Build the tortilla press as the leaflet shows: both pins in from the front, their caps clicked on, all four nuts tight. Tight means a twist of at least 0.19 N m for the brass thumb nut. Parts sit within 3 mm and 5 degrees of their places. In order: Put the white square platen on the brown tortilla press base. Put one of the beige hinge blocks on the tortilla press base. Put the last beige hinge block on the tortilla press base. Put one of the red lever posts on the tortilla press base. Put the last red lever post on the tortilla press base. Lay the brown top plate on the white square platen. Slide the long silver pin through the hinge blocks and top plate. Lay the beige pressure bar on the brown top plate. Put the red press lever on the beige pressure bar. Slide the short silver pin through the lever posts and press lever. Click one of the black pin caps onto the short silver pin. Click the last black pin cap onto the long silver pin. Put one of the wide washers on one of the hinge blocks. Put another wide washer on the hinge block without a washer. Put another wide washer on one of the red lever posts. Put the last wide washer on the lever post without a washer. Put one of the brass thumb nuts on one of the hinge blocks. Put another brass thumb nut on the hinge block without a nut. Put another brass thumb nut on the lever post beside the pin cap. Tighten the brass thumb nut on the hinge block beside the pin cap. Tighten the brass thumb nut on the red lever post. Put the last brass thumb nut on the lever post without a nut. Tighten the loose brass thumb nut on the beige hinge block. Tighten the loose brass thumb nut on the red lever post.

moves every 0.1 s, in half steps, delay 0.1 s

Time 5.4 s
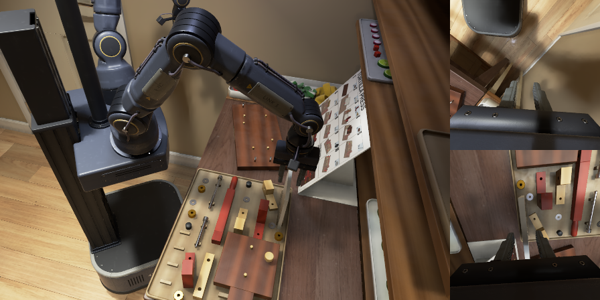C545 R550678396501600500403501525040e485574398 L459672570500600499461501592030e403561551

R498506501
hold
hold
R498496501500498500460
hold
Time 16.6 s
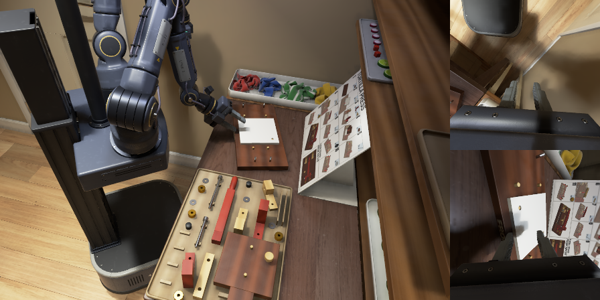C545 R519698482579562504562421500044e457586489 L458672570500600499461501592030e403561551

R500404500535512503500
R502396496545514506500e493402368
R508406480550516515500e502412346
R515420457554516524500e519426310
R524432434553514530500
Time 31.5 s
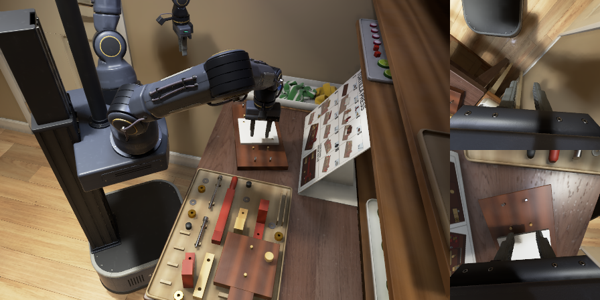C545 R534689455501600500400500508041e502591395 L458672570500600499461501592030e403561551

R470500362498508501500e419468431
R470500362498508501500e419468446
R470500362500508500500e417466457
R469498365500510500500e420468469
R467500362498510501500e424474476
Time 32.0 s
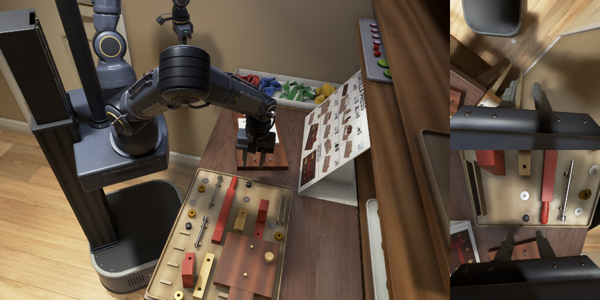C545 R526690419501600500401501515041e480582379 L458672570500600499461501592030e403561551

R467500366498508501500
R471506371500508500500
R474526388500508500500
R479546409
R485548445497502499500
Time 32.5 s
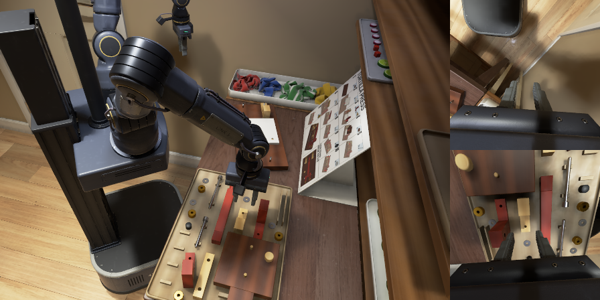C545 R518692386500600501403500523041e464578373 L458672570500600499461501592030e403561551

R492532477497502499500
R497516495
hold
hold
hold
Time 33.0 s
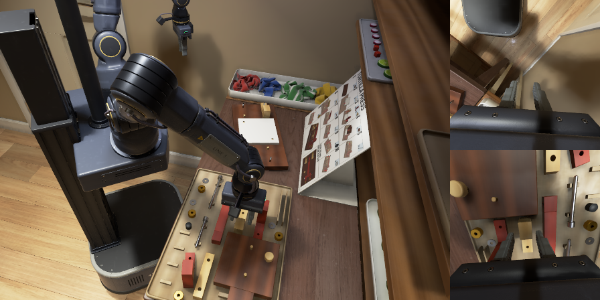C545 R517700378500600500403500525041e466582369 L458672570500600499461501592030e403561551

hold
hold
R497498502
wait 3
R498502501
R498508501
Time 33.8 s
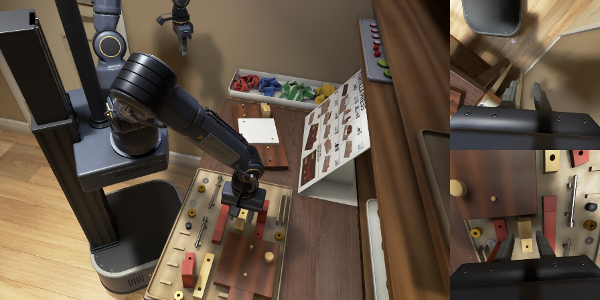C545 R516700379500600500403500525041e466582369 L458672570500600499461501592030e403561551

R498516501
R498524501502500499500
R497530499
R497530499e512526482
R498528501
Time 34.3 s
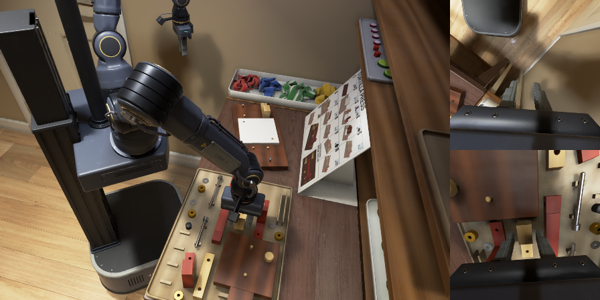C545 R516706379500600500403500525041e468585367 L458672570500600499461501592030e403561551

R498526501
R499518503
R498510501
hold
hold
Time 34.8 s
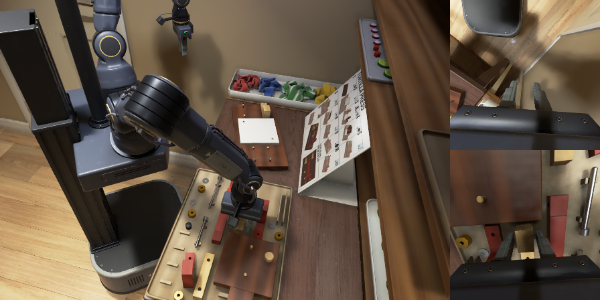C545 R517711379500600500403500525041e471590364 L458672570500600499461501592030e403561551

R498498501500500500460
hold
hold
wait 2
R497498499
hold
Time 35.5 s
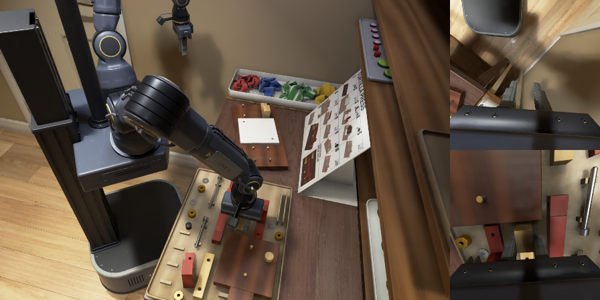C545 R517711379500600500403500525026e471590364 L458672570500600499461501592030e403561551

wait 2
R499488506
R498472516500498500500
R500444543500496500500
R502424573500494500500
R504426605500494500500
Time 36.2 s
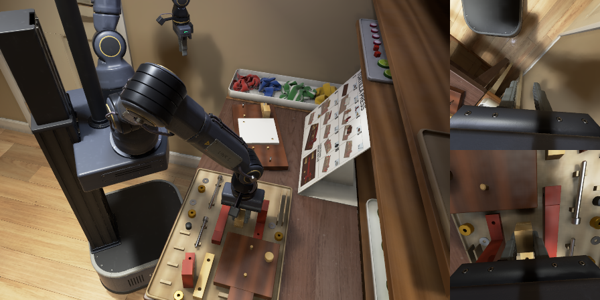C545 R517703385500600500403500523026e470586367 L458672570500600499461501592030e403561551

R506446625500492500500
R506472633501492502500e539498530
R508488636501492502500e557516525
R506496637502492499500e569524529
R504498634502492499500
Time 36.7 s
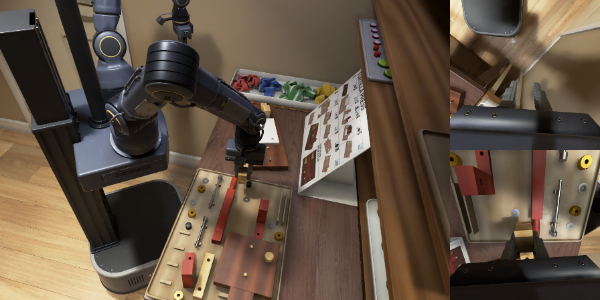C545 R519694418500600500401500516026e476580378 L458672570500600499461501592030e403561551

R503500636502490499500
R505500635500490500500
R506498637500492500500e581538569
R505498635502492499500e575540575
R505498635502492499500e569538584
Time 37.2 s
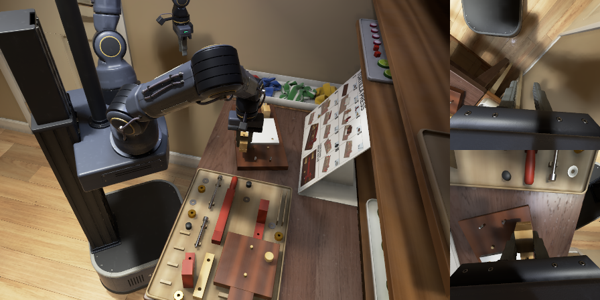C545 R521694453500600500400500509026e497588392 L458672570500600499461501592030e403561551

R504496634502490499500e560536595
R505498635500490500500e552540602
R506498630500492500500e541540602
R508500633502492499500e534542607
R508504629502492499500
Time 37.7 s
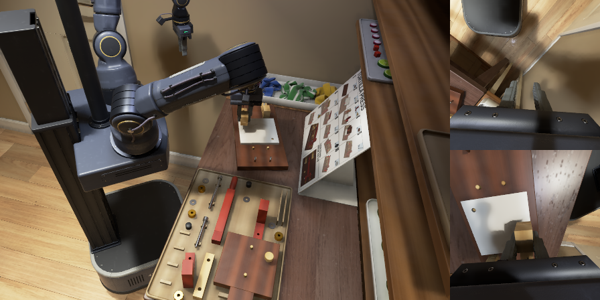C545 R523693488500600500400500500026e512598417 L458672570500600499461501592030e403561550

R507514605502494499500
R505522580502494499500
R504520546
R500514519
R501506504
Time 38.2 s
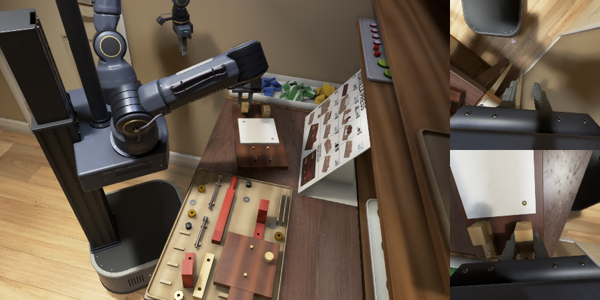C545 R524698510500600500400500495026e516607439 L458672570500600499461501592030e403561550

hold
R501500497
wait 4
R499498496
hold
hold
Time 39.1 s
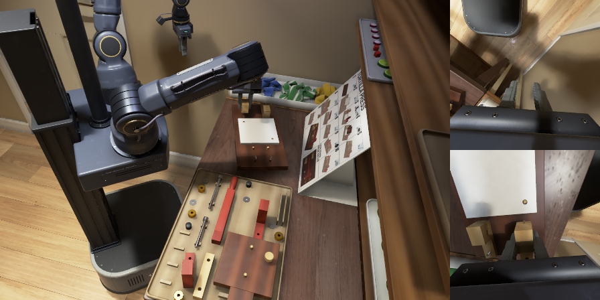C545 R524699510500600500400500495026e516608439 L458672570500600499461501592030e403561551

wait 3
R499500498
hold
R500502500
R500502500
R500504500
R499506498
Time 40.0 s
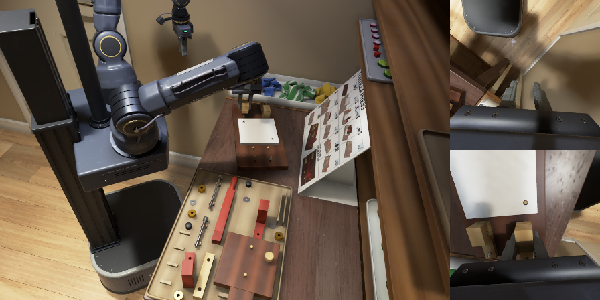C545 R525699510500600500400500496026e516608439 L458672570500600499461501592030e403561551

R499510498
R499510498
R499510498
R499510498
R498508497
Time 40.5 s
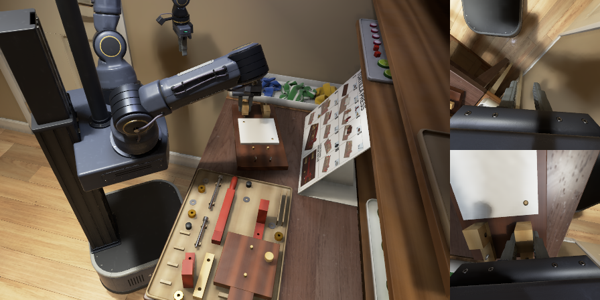C545 R525702510500600500400500495026e517610440 L458672570500600499461501592030e403561551

R498504497
hold
R501498497
R502498499
R503498501
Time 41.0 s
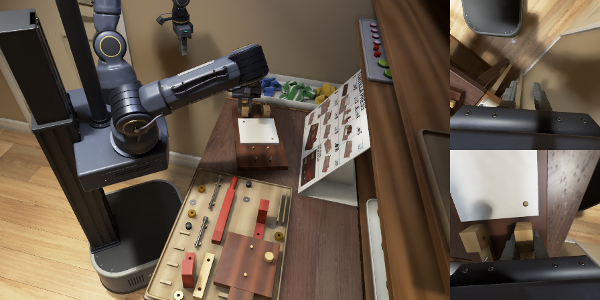C545 R525703510500600500400500495026e517610440 L458672570500600499461501592030e403561551

R499500503
R497500502
hold
R495498496e504508495
R497498495e503506493
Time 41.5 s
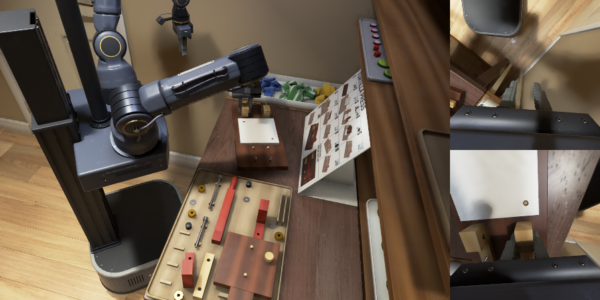C545 R525703511500600500400500496026e517610440 L458672570500600499461501592030e403561551

R501500494
hold
R502500499
R500502500
R497506499
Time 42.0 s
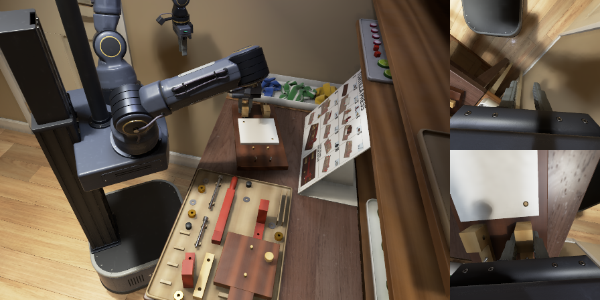C545 R525704510500600500400500495026e517611440 L458672570500600499461501592030e403561550

R497510499
R499512498
R499510498
hold
hold
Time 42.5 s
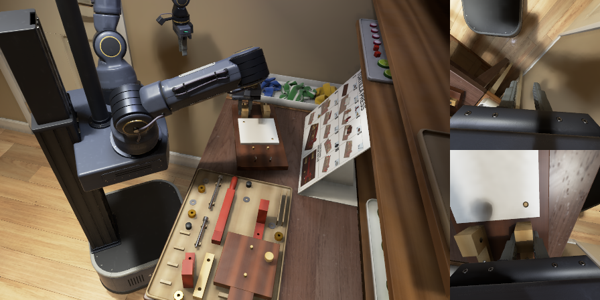C545 R525706510500600500400500495026e517612440 L458672570500600499461501592030e403561550

R499498498
hold
hold
hold
R499498498500500500514
R499498498500500500512
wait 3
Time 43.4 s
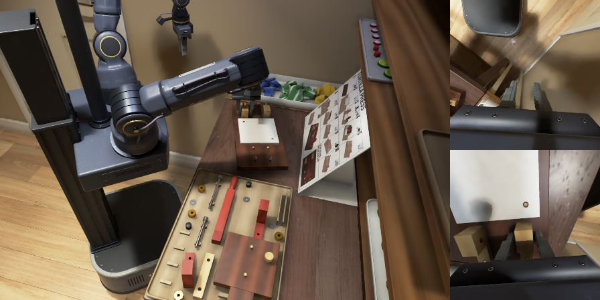C545 R525706510500600500400500496040e517612440 L458672570500600499461501592030e403561550

hold
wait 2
R500492500
R500480500500500500506
R499450498
R500424493
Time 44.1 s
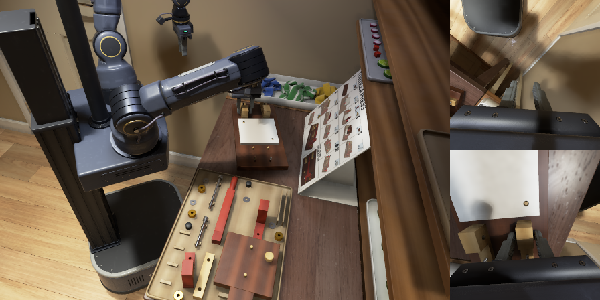C545 R525703510500600500400500496038e517611440 L458672570500600499461501592030e403561550

R501406473500502500500
R502408448500504500500e482448440
R505422413500506500497e479448413
R506448389500506500500e474452398
R508472373500508500500e468458392
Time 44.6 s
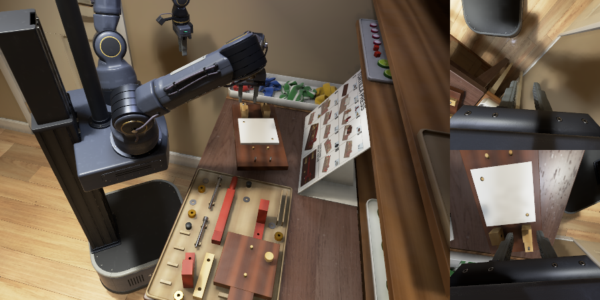C545 R526682497501600500400501499044e512598427 L458672570500600499461501592030e403561550

R508488366498508501500
R508498366499508503500
R508498363498508501500
R508498363500510500500e440472412
R508500363500510500500e435474418
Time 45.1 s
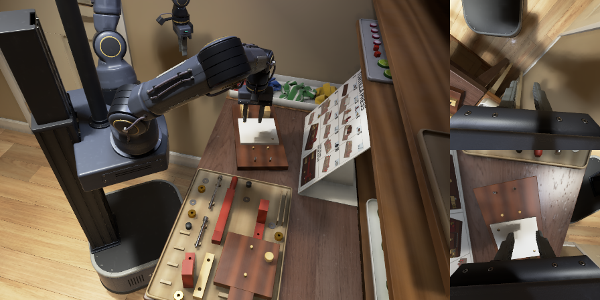C545 R528679463500600500400500506041e501588400 L458672570500600499461501592030e403561550

R507500364500508500500e431476431
R506498367498508501500e431476445
R507498364498508501500e433478453
R507500361500510500500e436480461
R506502362499510498500e440484467
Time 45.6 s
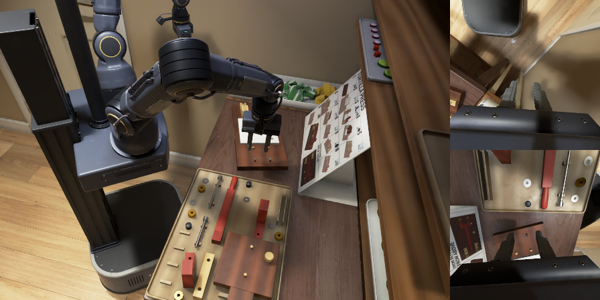C545 R530679427500600501401500514041e482581383 L458672570500600499461501592030e403561551

R506500367499508498500e449490474
R505502365498508501500e457498475
R507506371498508501500e469506475
R506528389500508500500e487520470
R505546416499506498500e504530466
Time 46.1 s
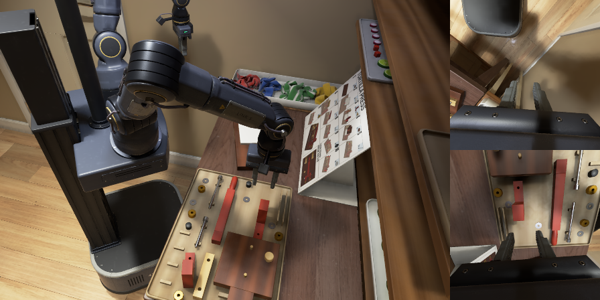C545 R532681393500600500402500521041e470579375 L458672570500600499461501592030e403562550

R502546451
R500532481
R499516496
R497504499
hold
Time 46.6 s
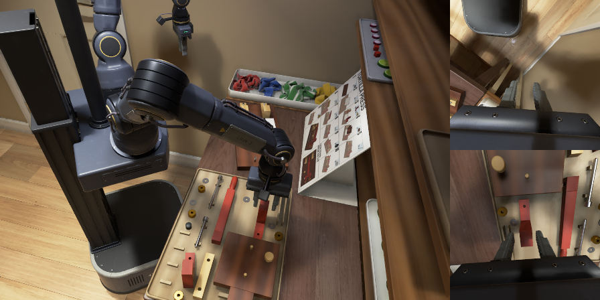C545 R533690384500600500403500523041e471585369 L458672570500600499461501592030e403561551

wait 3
R498498501
hold
hold
R498502501
R498508501
R498520501
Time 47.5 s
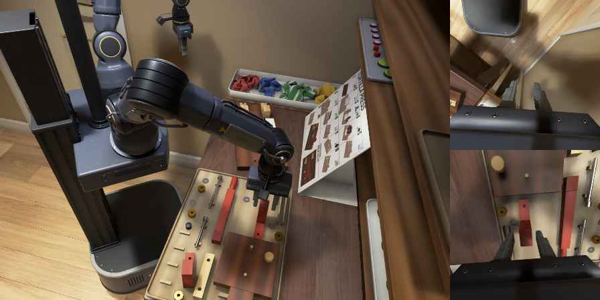C545 R533690384501600500403501523041e471585370 L458672570500600499461501592030e403561551

R498526501
R497530499500502500500
R496532501
R496532501
R497530502
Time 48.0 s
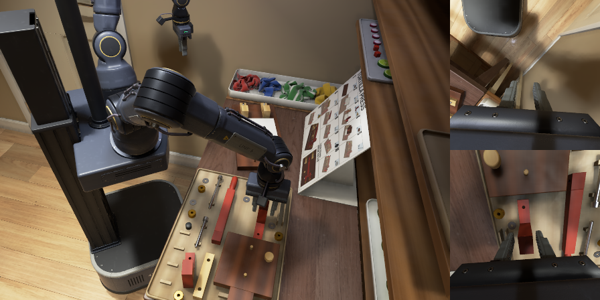C545 R533697384500600500403500524041e474588368 L458672570500600499461501592030e403561551

R498530501
R497530499
R497530499
R497528499
R498520501
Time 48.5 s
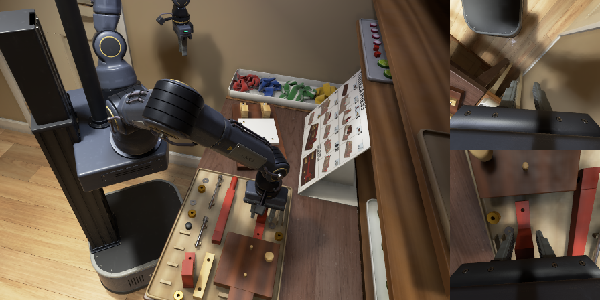C545 R532706384500600500403500524041e478593366 L458672570500600499461501592030e403561551

R499510498
R497504499
hold
hold
R498498501500500500460
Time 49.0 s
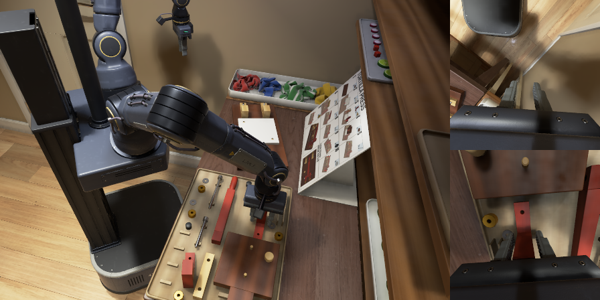C545 R532709384500600500403500524041e479595366 L458672570500600499461501592030e403561551

hold
hold
hold
hold
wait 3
R501488504
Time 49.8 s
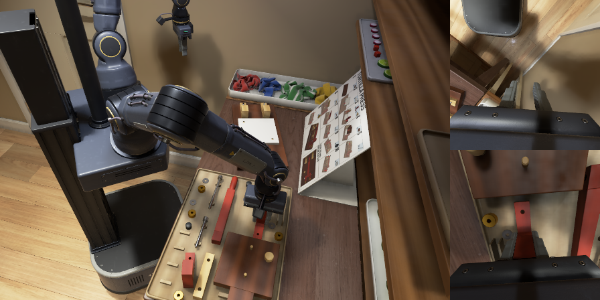C545 R532709384500600500403500524026e479595366 L458672570500600499461501592030e403561551

R502474513
R505444540500496500500e491472515
R509422568500492500500
R516424602500488500500
R520446618500486500500
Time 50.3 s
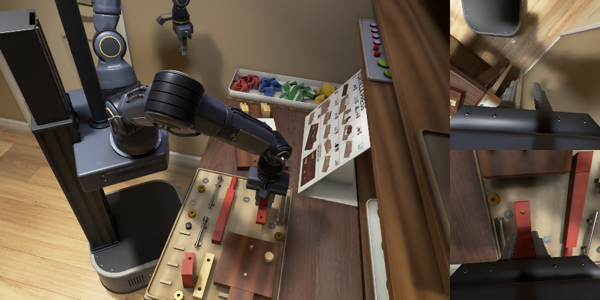C545 R534697394500600500402501521026e478590369 L458672570500600499461501592030e403561551

R521470630500484500500
R519486631500484500500e560518537
R519498628501486502500
R521498630502486499500
R522500629502484499500
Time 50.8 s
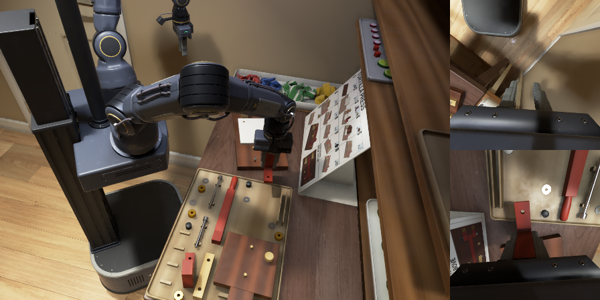C545 R540692428499600500400499507026e491591380 L458672570500600499461501592030e403561551

R520502626502484499500
R516512604500488500500
R511522579499490498500e546538549
R506522546
R501514521502498499500
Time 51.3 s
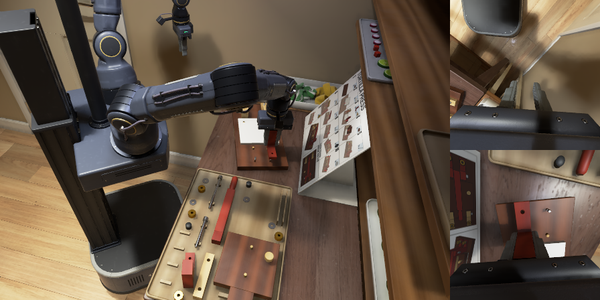C545 R545695455500600499400500496026e507599396 L458672570500600499461501592030e403561550

R498506504
R497502499
hold
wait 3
R499500498
R496500498
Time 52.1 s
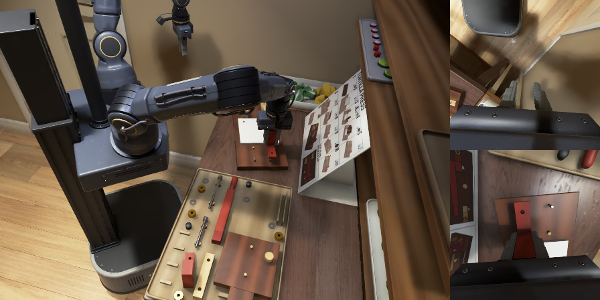C545 R545697456500600500400500496026e509601397 L458672570500600499461501592030e403561550

R496502498
R496502498
R497506499
R497508499
R497510499
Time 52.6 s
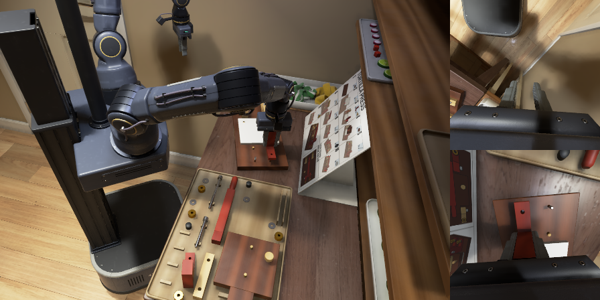C545 R545698456500600500400500496026e509601397 L458672570500600499461501592030e403561550

R497510499
R497510499
R500508500
R498506501
hold
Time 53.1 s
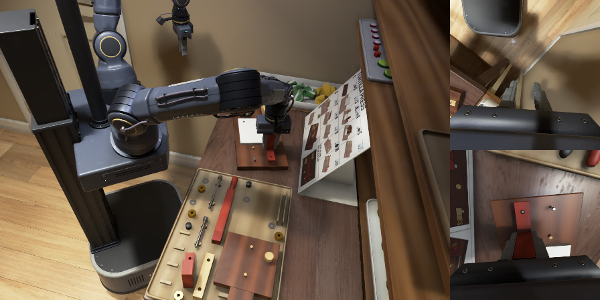C545 R545701456500600500400500496026e510603397 L458672570500600499461501592030e403561550

R497500499
R498500497
R498498497
R501496497
R502498499
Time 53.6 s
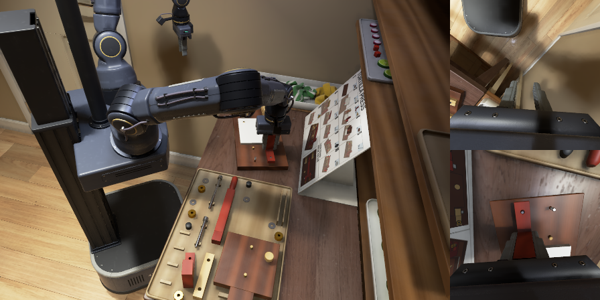C545 R544701456500600500400500496026e510603397 L458672570500600499461501592030e403561550

R501498502
R499500503
R498498504
R496498501
R494498499
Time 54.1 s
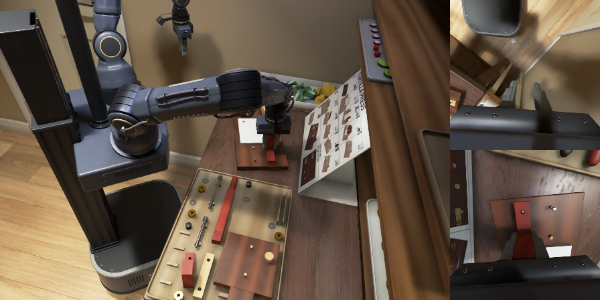C545 R545701456500600500400500496026e510603398 L458672570500600499461501592030e403561550

R496498498
R501500497
R502504499
R500508500
R498510501
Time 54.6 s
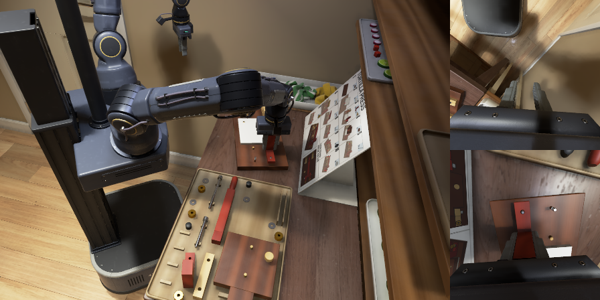C545 R545702456500600500400500496026e510603398 L458672570500600499461501592030e403561550

R497510499
R497506499
hold
hold
R498500501500500500514
R498500501500500500512
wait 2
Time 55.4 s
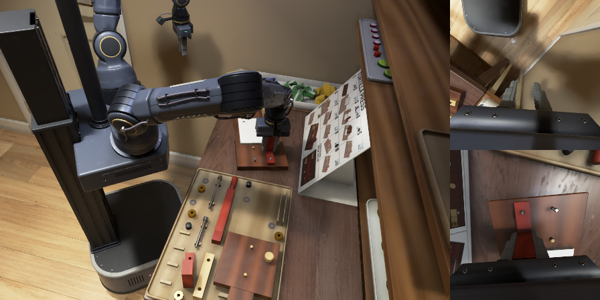C545 R545704456500600500400500496026e511604398 L458672570500600499461501592030e403561550

hold
R499498498
hold
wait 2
R498490501
R498474501500500500505
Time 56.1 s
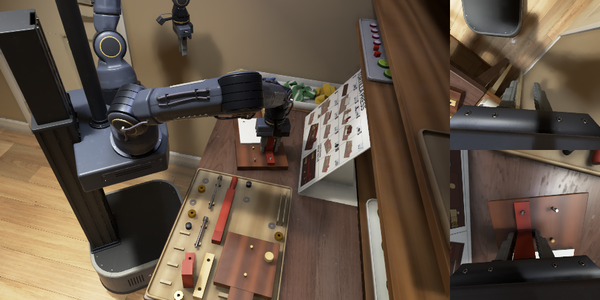C545 R545704456500600500400500496038e511604398 L458672570500600499461501592030e403561550

R497446499
R499422498e476464489
R499420498e476466489
R499434498
R495458492500506500497
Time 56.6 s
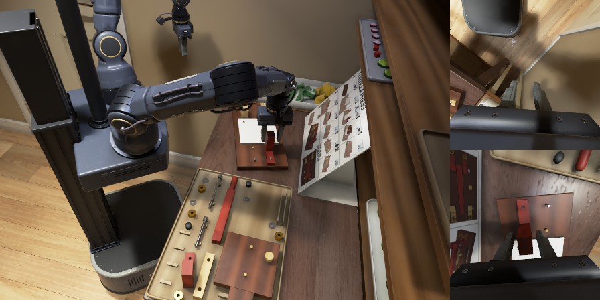C545 R545690456500600500400500495043e506597396 L458672570500600499461501592030e403561550

R489480479500516500500
R473494451500538500507
R458498425500558500500
R444498400500576500500
R439498389500586500500e416444459
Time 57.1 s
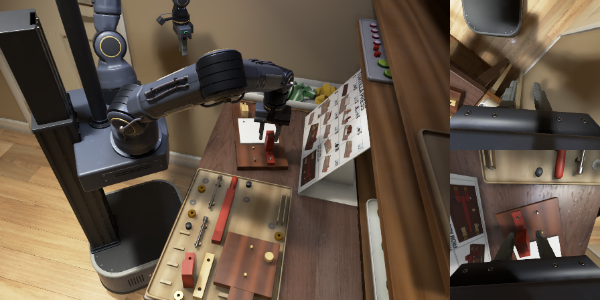C545 R540684447501600500402501521040e497589392 L458672570500600499461501592030e403561550

R438498387500590500500e412446467
R436498384501592502500
R434498385501592502500
R435498387500590500500
R435498382500592500500
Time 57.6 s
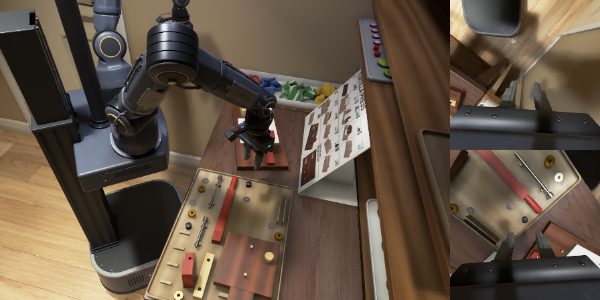C545 R524684417500600500447500585040e474574385 L458672570500600499461501592030e403561551

R436498384500588500500
R436498384498590501500
R435498382499592503500
R437498386500590500500
R436498384500590500500
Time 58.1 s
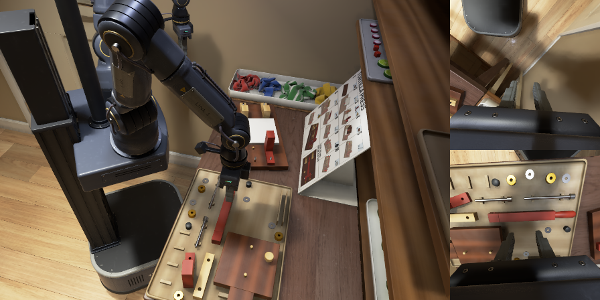C545 R507684387500600500527500596040e458565390 L458672570500600499461501592030e403561551

R435498387500590500500
R434498385498590501500
R437500389498588501500
R437504389500588500500
R449514407500572500500e501520461
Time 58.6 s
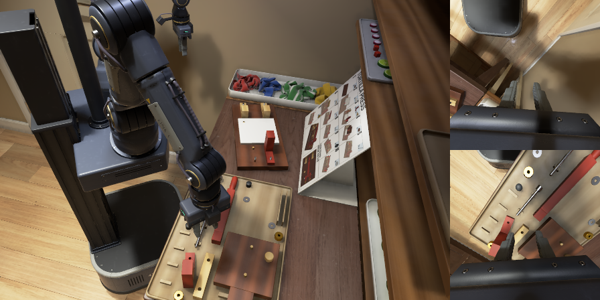C545 R491684357500600500589500545040e455564390 L458672570500600499461501592030e403561551

R458524425498558501500
R474524457498534501500
R488518482500516500500
hold
hold
